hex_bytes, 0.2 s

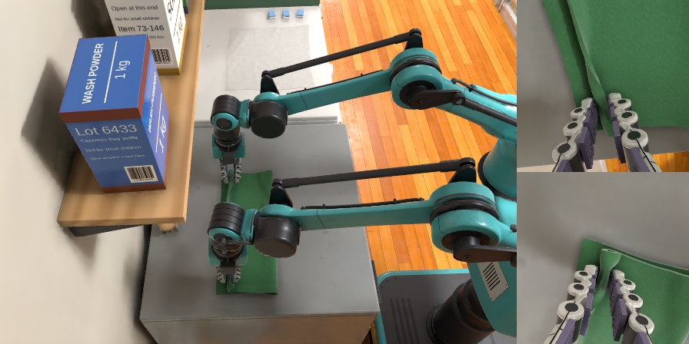R -104 1015 723, -3 100 0, 100 3 5, 14. L -100 1016 429, -7 100 0, 100 7 5, 14. Camera 1048, -2 81 59, 100 3 0

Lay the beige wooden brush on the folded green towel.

7FC7BD7FF7F87FD800B1A7FA7BE7F1810805800AFB
